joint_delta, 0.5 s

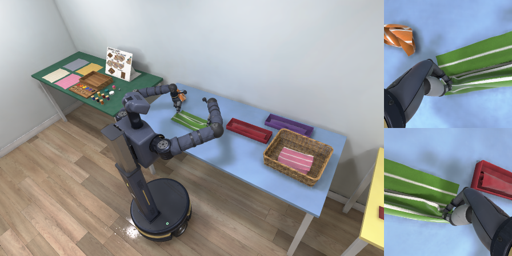R joints 100 34 -101 83 98 -82 61, 553 -147 80, -55 17 -82, 80 -16 -57, 0, tips 14 38 125, 17 52 126, 7 44 67, -10 42 60, -21 41 54. L joints 84 42 -79 94 85 -95 76, 522 169 78, -51 -28 -82, -75 -32 58, 0, tips 10 -42 124, 17 -52 126, 7 -45 62, -10 -43 56, -22 -42 51. Torso joints 578. Base. Camera -433 -1072 1336, 48 55 -69, 68 -72 -10

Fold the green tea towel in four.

R471444507372546452425500t501509498i501492498m500500499r500500499l500500499 L490466502399540482444500t506487496i502514496m500500501r500500500l500500500
